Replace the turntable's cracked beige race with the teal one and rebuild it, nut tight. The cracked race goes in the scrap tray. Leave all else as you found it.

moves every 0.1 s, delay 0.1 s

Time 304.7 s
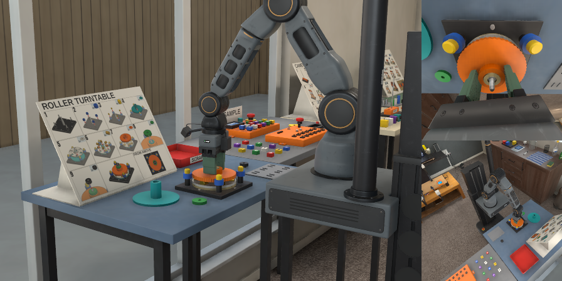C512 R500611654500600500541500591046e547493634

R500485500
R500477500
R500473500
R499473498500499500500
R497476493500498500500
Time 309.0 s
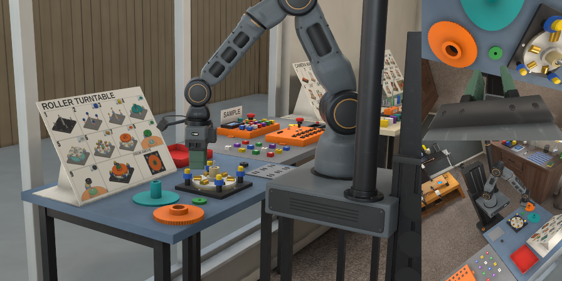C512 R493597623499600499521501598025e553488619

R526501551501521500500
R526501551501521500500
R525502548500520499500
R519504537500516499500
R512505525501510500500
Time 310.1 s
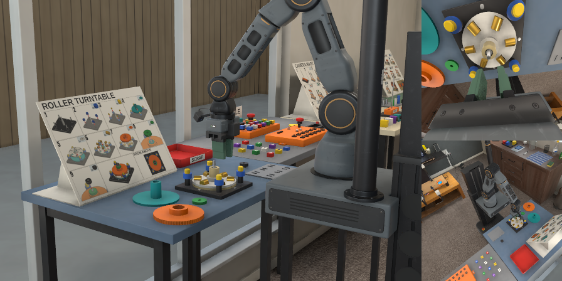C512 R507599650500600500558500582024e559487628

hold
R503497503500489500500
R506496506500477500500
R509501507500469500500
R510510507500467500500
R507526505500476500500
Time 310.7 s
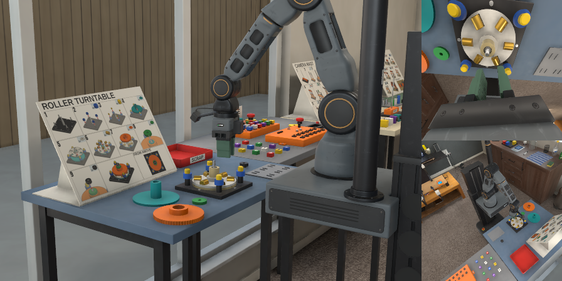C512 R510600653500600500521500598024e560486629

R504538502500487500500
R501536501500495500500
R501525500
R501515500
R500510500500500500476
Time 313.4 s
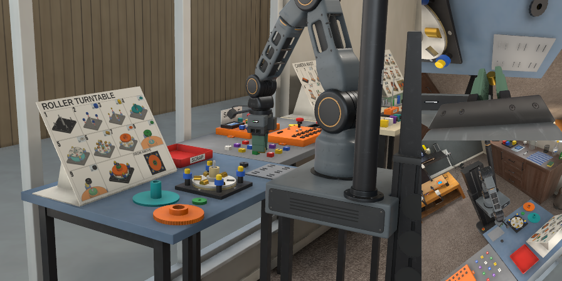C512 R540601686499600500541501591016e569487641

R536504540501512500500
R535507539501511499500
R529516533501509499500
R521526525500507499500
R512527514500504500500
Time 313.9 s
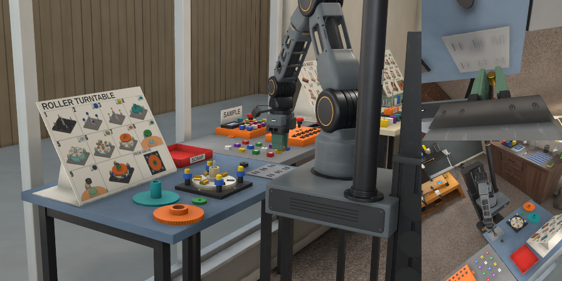C512 R556608703500600500556500583016e572492654

R505522506
R501512502
hold
R500500500
hold
hold
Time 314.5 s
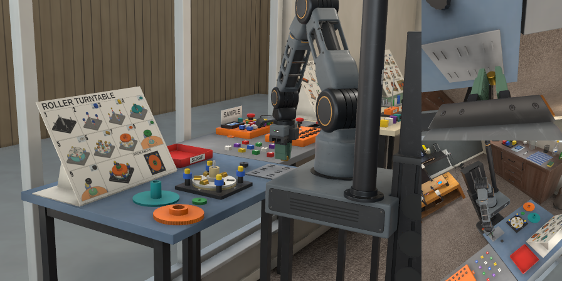C512 R557614705499600500557500582016e571495659

hold
R500500500
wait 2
R502505500
R504510499
R504513499
R502512499
R501509500
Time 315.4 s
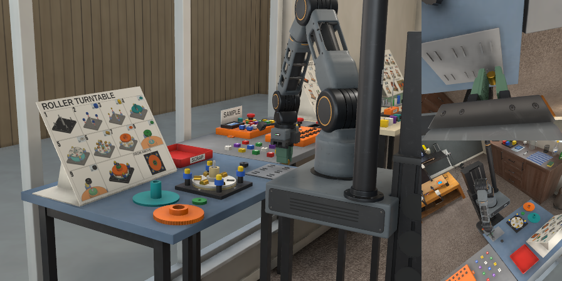C512 R558618705499600500557500582016e571497662

R500507500
hold
hold
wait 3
R500501500500500500513
hold
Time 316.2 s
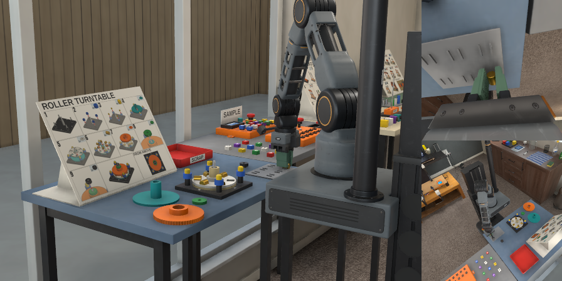C512 R558620705500600500557500582016e571498663

hold
hold
hold
R500498500
R500490500
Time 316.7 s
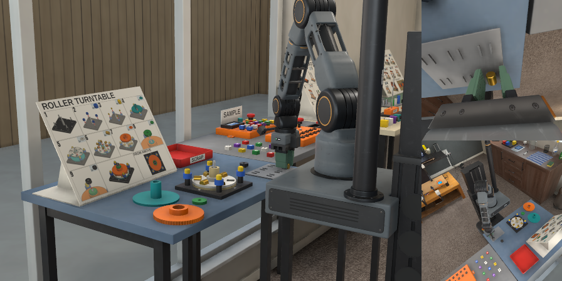C512 R558620705500600500557500582029e571498663

R499480500
R497466497501501500500
R493456493500503500495
R485457483500505500500
R477467474500507499500
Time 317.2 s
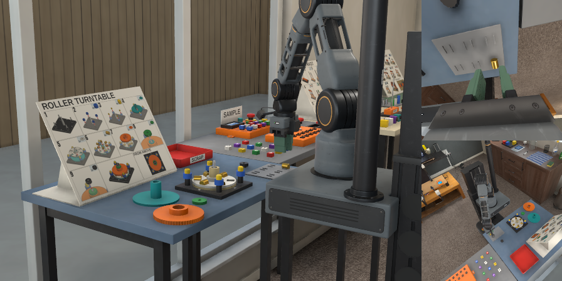C512 R555602701499600501561500580029e573489649

R469482465500508499500
R465493460499510500500
R463499458499511500500
R462500457499511500500
R462501457500510501500
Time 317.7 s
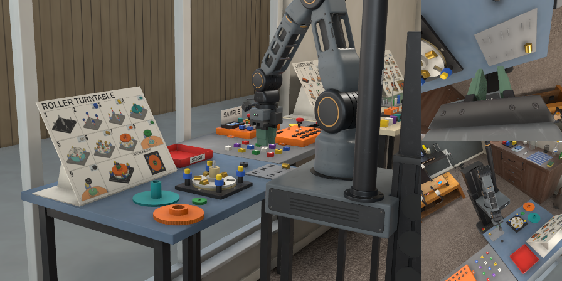C512 R537597681501600501574499568024e571485636

R462501457500511501500
R463501457499511500500
R462500458499511500500
R462500458499511501500
R463502458500510501500
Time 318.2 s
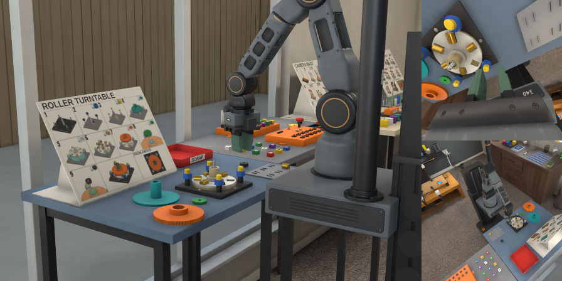C512 R517597659500600501585499552024e565485629

R467509462500509500500
R472517468499508500500
R482529479499506501500
R491537489
R497533496
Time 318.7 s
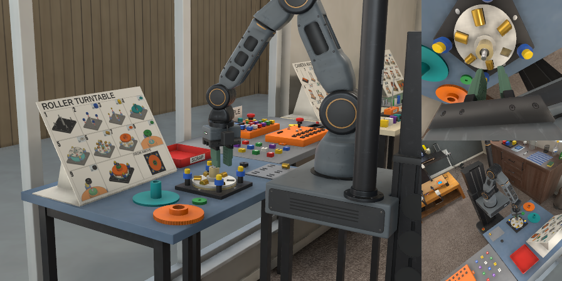C512 R505608645500600501591500542024e551490629

R499524499
R500515500
R500511500500500500475
R500507500
hold
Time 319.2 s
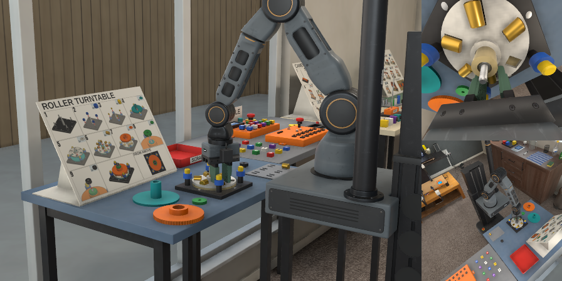C512 R505617645500600500591500542024e545494631

hold
hold
hold
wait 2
R500491500
R500481500
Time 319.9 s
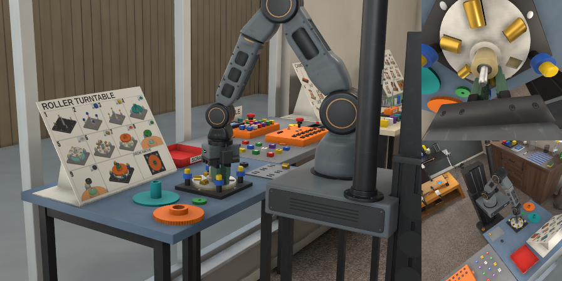C512 R505616645500600500591500542016e546493631

R500470501
R501465503
R506466511500498500500
R513472521500495500500
R521483533499493500500
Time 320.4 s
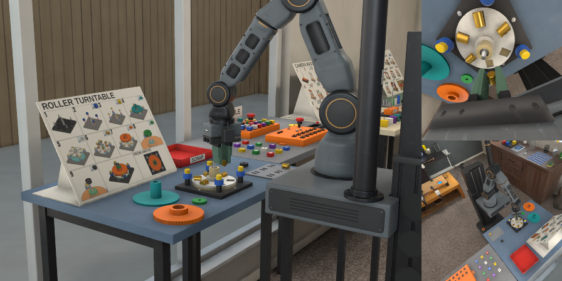C512 R508599649499600500589500545016e559486628

R526493542500491499500
R529499547500490499500
R530500548500489500500
R530501549501489500500
R530501549501489499500
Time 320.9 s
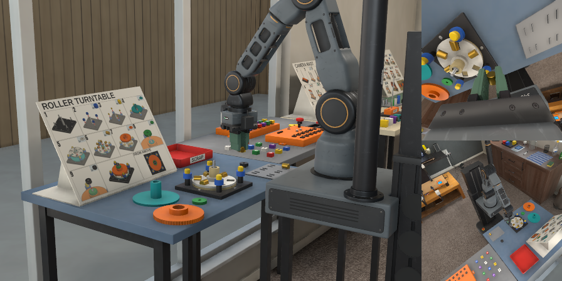C512 R523597673499600500580501560016e565486635

R529501548501489499500
R530500548500489500500
R530501549500489500500
R529502549501489500500
R528509546501490500500
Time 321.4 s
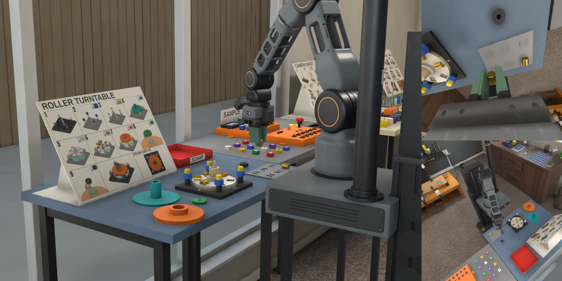C512 R538598698499600500566501575016e568489646

R526517541501491499500
R519532531501493499500
R512543520500496500500
R506543510500498500500
R502535504
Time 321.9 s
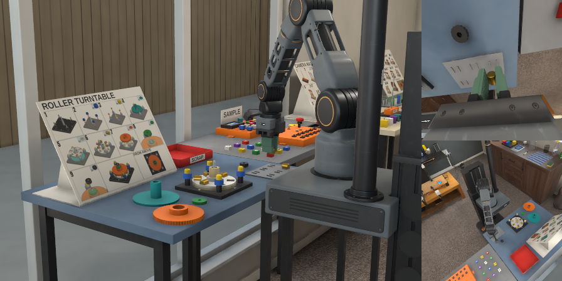C512 R547614712500600499558501581016e567499663

R500522500
R500512499
R500505499
hold
hold
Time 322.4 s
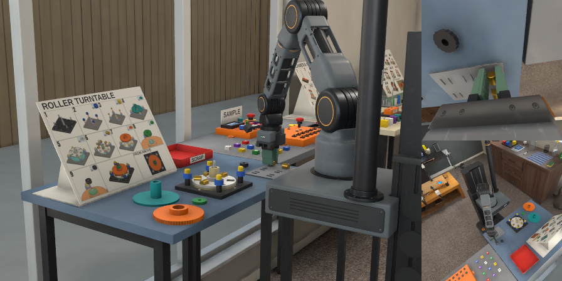C512 R547620712500600500558500581016e565502666

hold
hold
R500501500500500500513
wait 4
R500498500
R500491500
R499482500500499500500
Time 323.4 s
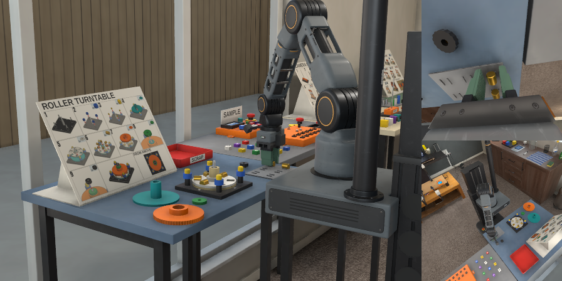C512 R547619712500600500558500581029e566501666

R496470496500496500500
R492462491500492500495
R485465481500483500500
R477476472500475500500
R471488465500468500500
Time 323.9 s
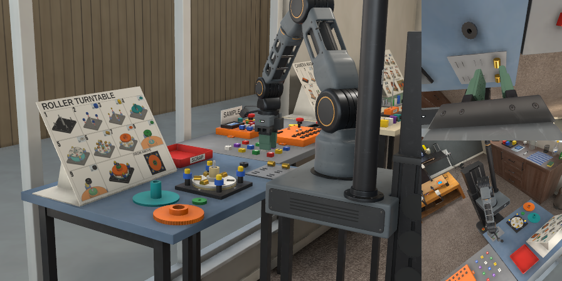C512 R543604707500600501542500591029e567492652

R468495460499464500500
R467499458499462500500
R466500458499462500500
R466500459500462501500
R466501459499462501500
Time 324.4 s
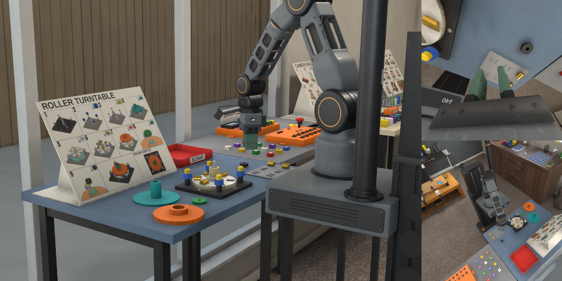C512 R526602686501600500478500598024e562489642

R466501458499462500500
R467502459499463500500
R471506464499468501500
R477512472499475501500
R486521484500485501500
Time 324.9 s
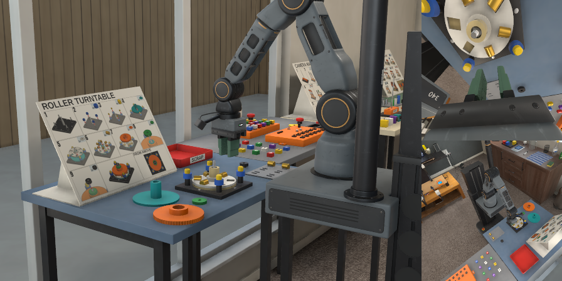C512 R509603665500600500424500565024e554490636

R494527493500494500500
R499525499
R500519500
R501514500500500501500
R501510500500500501475
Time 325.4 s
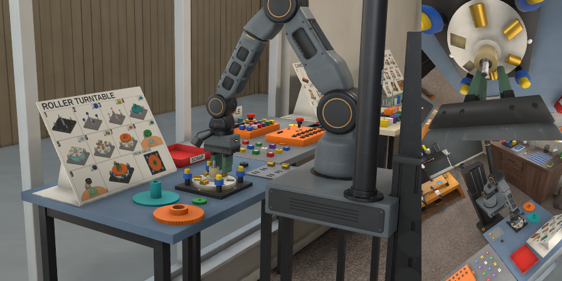C512 R507615663500600500419500558024e546495639

R500506500
R500503500500500500500
hold
hold
hold
